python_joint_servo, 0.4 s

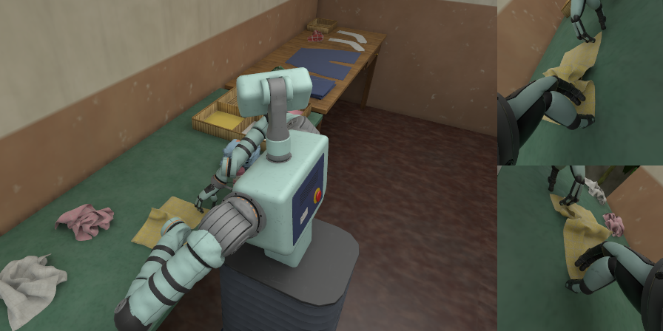R joints 56 60 -84 125 39 -51 64, 368 -107 16, 1 0 -100, 66 75 1, 30, tips 13 18 105, 18 61 105, 3 61 105. L joints 32 51 -60 130 42 -72 60, 345 101 17, 0 0 -100, -76 65 0, 30, tips 13 -18 104, 18 -61 106, 4 -61 105. Torso joints 251. Base. Camera -266 730 1016, 38 -70 -60, -87 -49 2
right.servo_j([0.982, 1.040, -1.474, 2.183, 0.675, -0.889, 1.123])
right.gripper.move(0.030)
right.move_thumb(0.013, 0.018, 0.105)
right.move_index(0.018, 0.061, 0.105)
right.move_middle(0.003, 0.061, 0.105)
left.servo_j([0.554, 0.897, -1.048, 2.264, 0.741, -1.263, 1.054])
left.gripper.move(0.030)
left.move_thumb(0.013, -0.018, 0.104)
left.move_index(0.018, -0.061, 0.106)
left.move_middle(0.004, -0.061, 0.105)
torso.move(0.251)
base.move(0.000, 0.000, 0.000)

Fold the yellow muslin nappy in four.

right.servo_j([0.971, 1.035, -1.475, 2.172, 0.662, -0.881, 1.119])
right.move_index(0.018, 0.060, 0.106)
right.move_middle(0.003, 0.060, 0.105)
left.servo_j([0.548, 0.891, -1.052, 2.251, 0.728, -1.250, 1.047])
left.gripper.move(0.031)
left.move_index(0.018, -0.061, 0.105)
